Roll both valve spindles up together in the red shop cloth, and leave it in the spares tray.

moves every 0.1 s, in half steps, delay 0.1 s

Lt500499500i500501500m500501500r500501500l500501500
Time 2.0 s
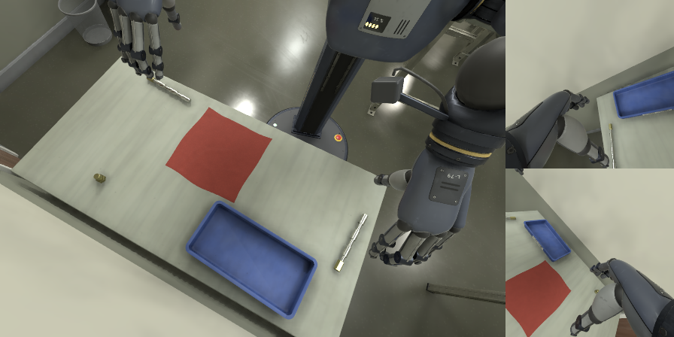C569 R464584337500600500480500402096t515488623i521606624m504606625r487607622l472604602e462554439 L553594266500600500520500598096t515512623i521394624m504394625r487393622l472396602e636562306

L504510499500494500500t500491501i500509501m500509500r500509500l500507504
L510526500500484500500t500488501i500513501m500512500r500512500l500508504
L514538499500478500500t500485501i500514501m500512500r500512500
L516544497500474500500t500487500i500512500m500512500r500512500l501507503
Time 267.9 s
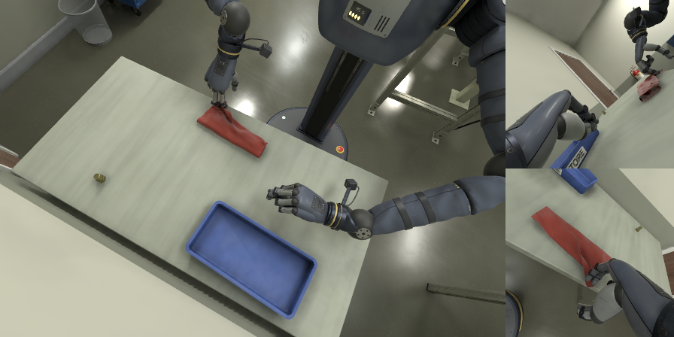C569 R487660371510598515447518417048t515515625i524578625m506578625r490540566l479539560e461609458 L519652289419556517551582473000t515457625i524450625m506451625r490459562l478460556e636608290

hold
hold
hold
Ri501502500
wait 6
R502504502502500498500
Rm501500500
R500498500i500501500
R498486498502498500500
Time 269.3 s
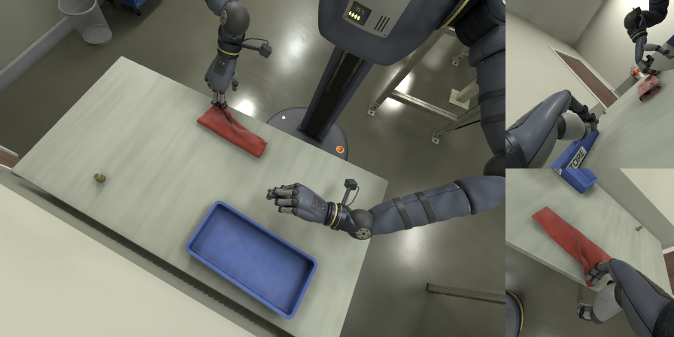C569 R487660371511598515447519417048t515515625i524579625m507578625r490540566l479539560e461609458 L519652289419556517551582473000t515457625i524450625m506451625r490459562l478460556e636608290

R496474493502496500500
R501468485502494500500i500499500m499500500
R508466472500492500500
R514464454502490500500
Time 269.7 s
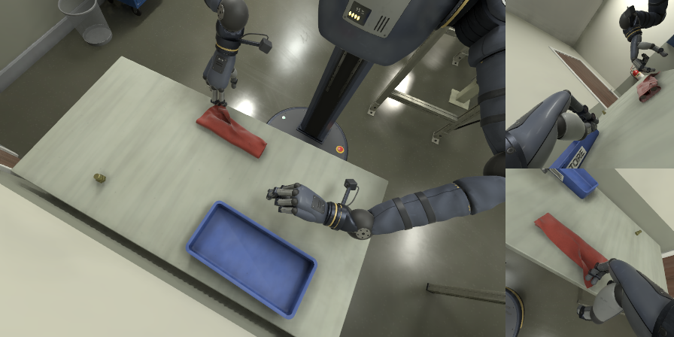C569 R488653368510598516451519415048t515515625i524579625m506578625r490540566l479539560e460611454 L519652289419556516551582473000t515457625i524450625m506451625r490459562l478460556e636608290

R521466438503486497500
R528474430503484497500
R531484430504484499500
R537494435504484499500
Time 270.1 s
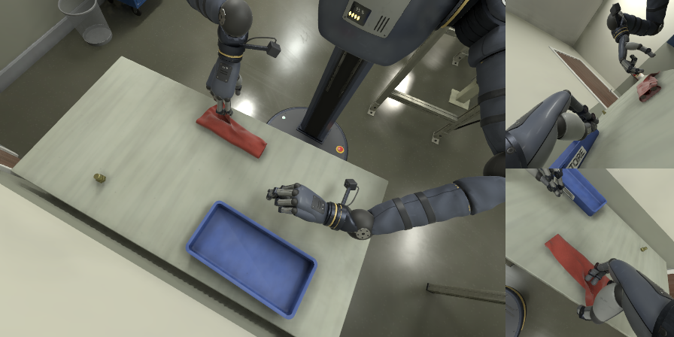C569 R493648354509597520461522411048t515515625i524579625m506578625r490540566l479539560e461621433 L519653289419556516551582473000t515457625i524450625m506451625r490459562l478460556e636608290

R540500438502482500500
R544502439502480500500
R544504441502480500500
R545506443502482500500
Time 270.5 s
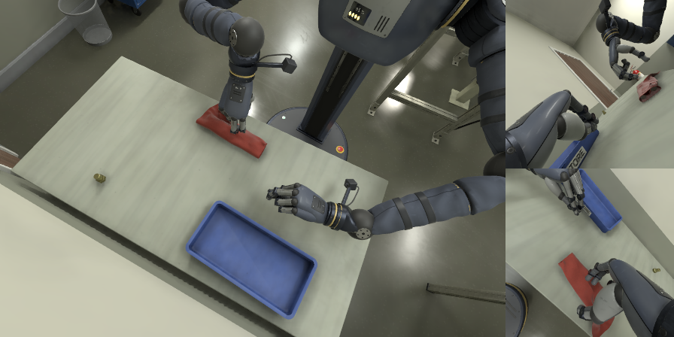C569 R502648340507597524474525407048t515515625i524579625m506578625r490540566l479539560e464625415 L519652289419556516551582473000t515457625i524450625m506451625r490459562l478460556e636608290

R542508448502486500500
R538508457500490500500
R531512464
R525522474
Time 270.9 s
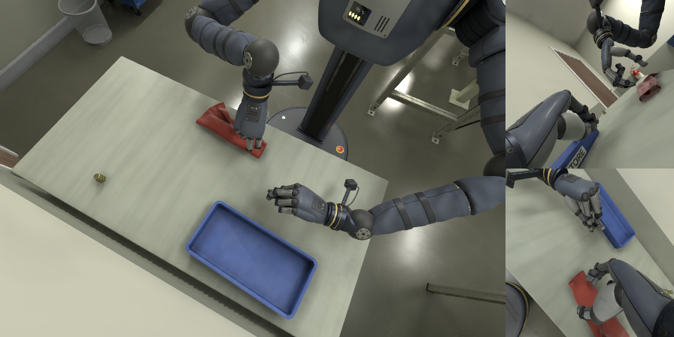C569 R510650331505597526481526405048t515515625i524579625m506578625r490540566l479539560e469627403 L519652289419556517551582473000t515457625i524450625m506451625r490459562l478460556e636608290

R518524482
R508514492
hold
hold
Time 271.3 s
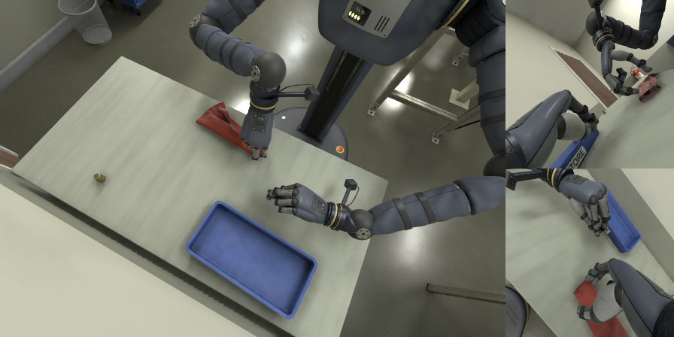C569 R513653328505597525481526405048t515515625i524579625m506578625r490540566l479539560e471629401 L519652289419556517551582473000t515457625i524450625m506451625r490459562l478460556e636608290

hold
hold
hold
hold
R500500500
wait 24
R502504500
R502508498
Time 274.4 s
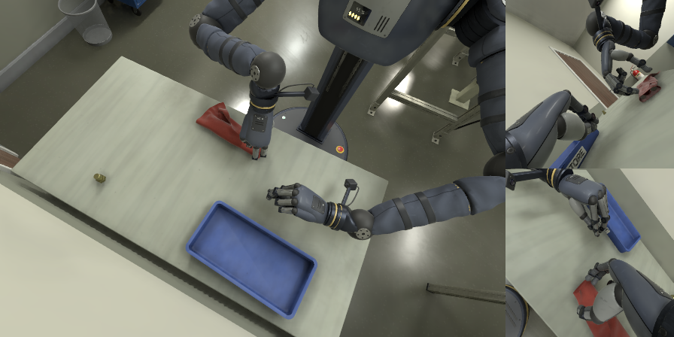C569 R513654328505597525481526405048t515515625i524579625m506578625r490540566l479539560e471629401 L519652289419556517551582473000t515457625i524450625m506451625r490459562l478460556e636608290

R502512498
R500514500
R503516503
R503514505
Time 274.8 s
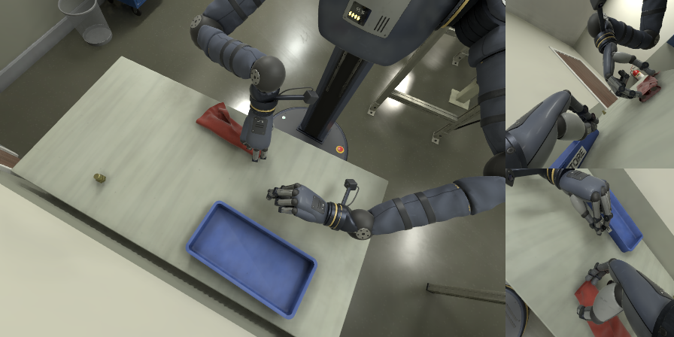C569 R513657328505597525481526405048t515515625i524579625m506578625r490540566l479539560e472630402 L519652289419556517551582473000t515457625i524450625m506451625r490459562l478460556e636608290

R506508509
R509502512
R507498513
R505494511
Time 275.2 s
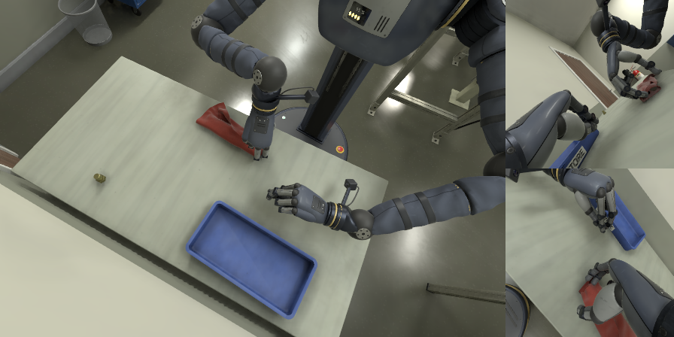C569 R515658330505597525481525405048t515515625i524579625m506578625r490540566l479539560e472631403 L519652289419556517551582473000t515457625i524450625m506451625r490459562l478460556e636608290

R504492509
R504492507
R503494505
R500498502
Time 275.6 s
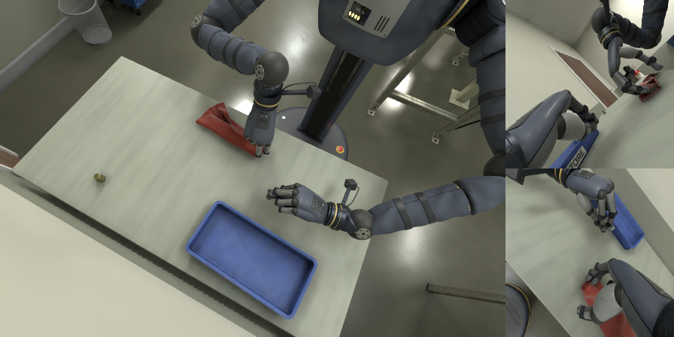C569 R515656332505597525481525405048t515515625i524579625m506578625r490540566l479539560e472631403 L519652289419556517551582473000t515457625i524450625m506451625r490459562l478460556e636608290

hold
hold
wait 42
R500494502
R499488504
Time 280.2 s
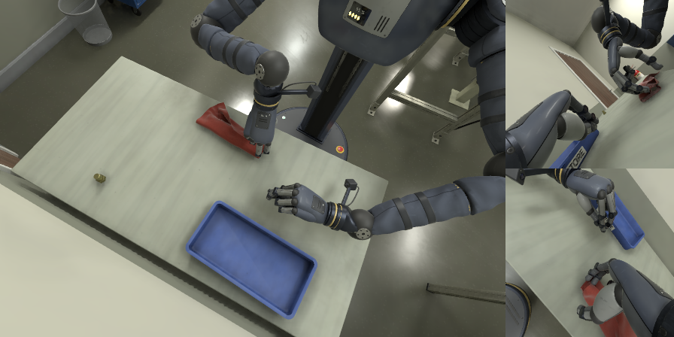C569 R515656332505597525481526405048t515515625i524579625m506578625r490540566l479539560e472631403 L519652289419556517551582473000t515457625i524450625m506451625r490459562l478460556e636608290

R500484508
R501484512
R503488514
R503494514
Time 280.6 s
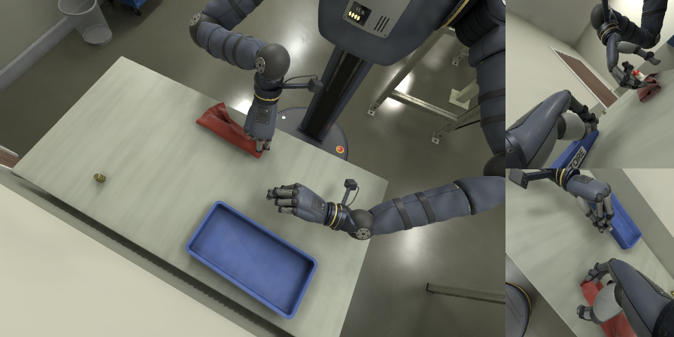C569 R515653334505597525481525405048t515515625i524579625m506578625r490540566l479539560e471630404 L519652289419556517551582473000t515457625i524450625m506451625r490459562l478460556e636608290

R503498516
R503500514
R504500507
hold
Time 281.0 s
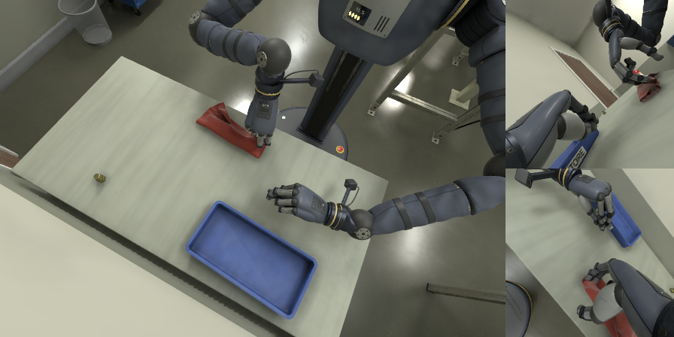C569 R516652337505597525481525405048t515515625i524579625m506578625r490540566l479539560e470630405 L519652289419556517551582473000t515457625i524450625m506451625r490459562l478460556e636608290

hold
R500500500
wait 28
Rt500501500i500499500m500499500
R497502497t500506500i500495500m500495500
R494506493i500495500
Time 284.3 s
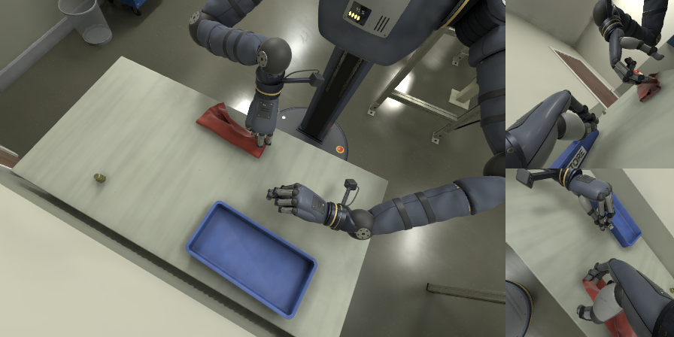C569 R516653337505597525481526405045t515517625i524577626m506577625r490540566l479539560e470630405 L519652289419556517551582473000t515457625i524450625m506451625r490459562l478460556e636608290

R492510490t500505500i500495500m500495500e496494501
R491512486t500505500i500494500m500495500
R491508486t500505500i500495500m500495500
R493506489t500505500i500494500m500495500
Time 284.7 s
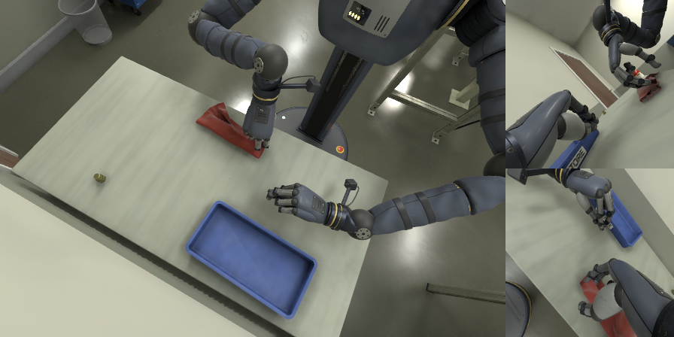C569 R514655334505597525481526405031t515524625i524569626m506570625r490540566l479539560e470629405 L519652289419556517551582473000t515457625i524450625m506451625r490459562l478460556e636608290

Rt500506500i500494500m500495500
Rt500506500i500494500m500495500
R500500500t500506500i500494500m500495500
Rt500506500i500494500m500495500
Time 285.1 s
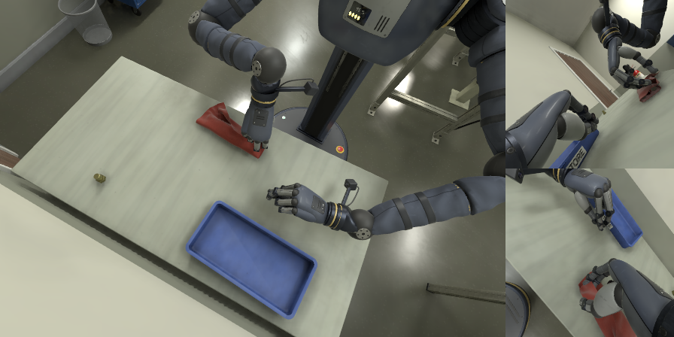C569 R513655333505597525481526405017t515531625i524562626m506563625r490540566l479539560e470629405 L519652289419556517551582473000t515457625i524450625m506451625r490459562l478460556e636608290

Rt500506500i500494500m500495500
Rt500506500i500494500m500495500
Rt500506500i500494500m500495500
Rt500506500i500494500m500495500
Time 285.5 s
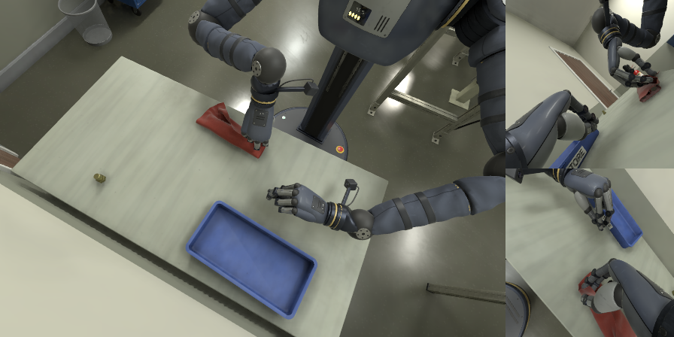C569 R513655333505597525481526405003t515538625i524555626m506557625r490540566l479539560e470629405 L519652289419556517551582473000t515457625i524450625m506451625r490459562l478460556e636608290

Rt500507500i499493499m500495500
Rt500507499i499493498m500495499
Rt500507499m500495500
Rt500504499m500495500
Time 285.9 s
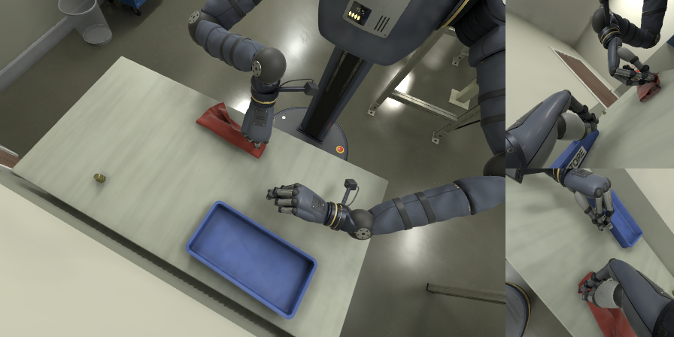C569 R513655333505597525481526405000t514541626i525551626m506552626r490540566l479539560e470629405 L519652289419556517551582473000t515457625i524450625m506451625r490459562l478460556e636608290

Rt501503499i499498500m500494500
Rt501511497i498497499m500497498l500500499
Rt502518495i498494498m500495496r500501498l500500498
Rt502523493i497492497m499493495r500500497l501500497
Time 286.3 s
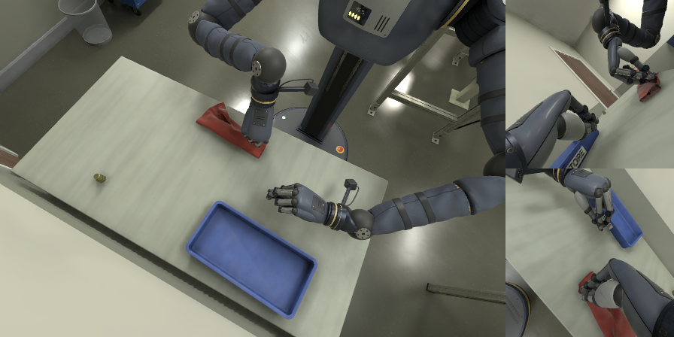C569 R513655333505597525481526405000t514542626i524550626m506551626r490540565l479539559e470629405 L519652289419556517551582473000t515457625i524450625m506451625r490459562l478460556e636608290

Rr500500497
Rr500500497l501500497
Rt503520493r500500497
Rr500500497l500500498
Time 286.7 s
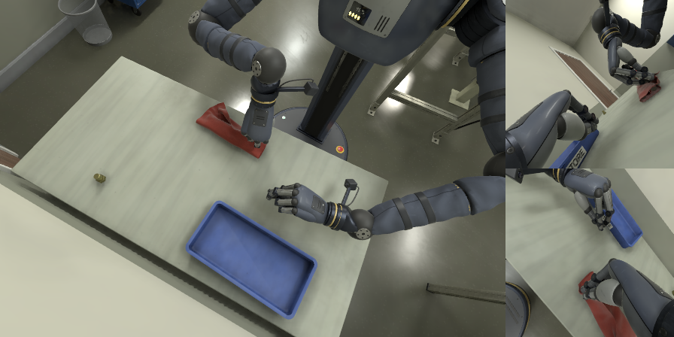C569 R513655333505597525481526405000t514543625i524550626m505552626r490540561l479539555e470629405 L519652289419556517551582473000t515457625i524450625m506451625r490459562l478460556e636608290

Rr500500497l500500498
Rl500500498
Rr500501498l500501498
hold
Rr499501498l500501499
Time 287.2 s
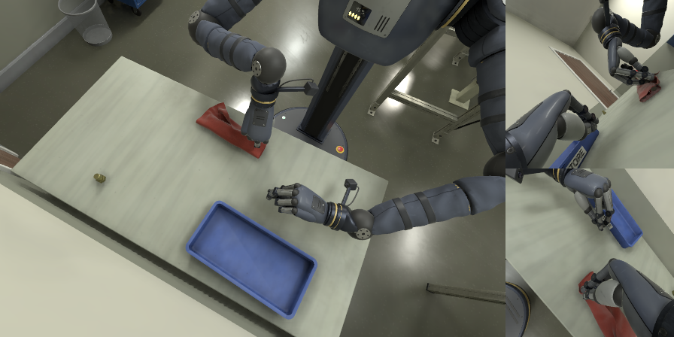C569 R513655333505597525481526405000t514543626i524550626m505552626r490541557l479540552e470629405 L519652289419556517551582473000t515457625i524450625m506451625r490459562l478460556e636608290

Rr499501499l500501499
hold
Rr500502499l500501499
Rl500501499
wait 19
R505500505
R509500512
R512500516
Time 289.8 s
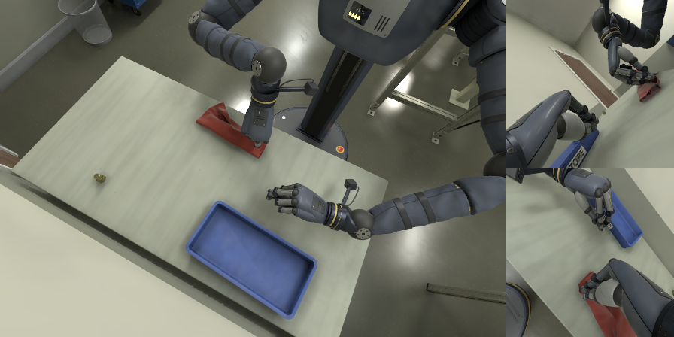C569 R514655334505597525481525405000t514543626i524550626m505552626r490543556l478542551e470630405 L519652289419556517551582473000t515457625i524450625m506451625r490459562l478460556e636608290

R512502518
R514506517
R514508517
R514508517
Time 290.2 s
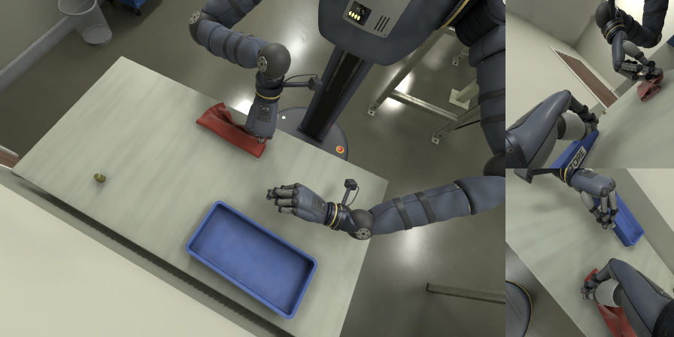C569 R517656337505597525481526405000t514543626i524550626m505552626r490543556l478542551e471631407 L519652289419556517551582473000t515457625i524450625m506451625r490459562l478460556e636608290

R514510515
R512510516
R512508516
R509508514
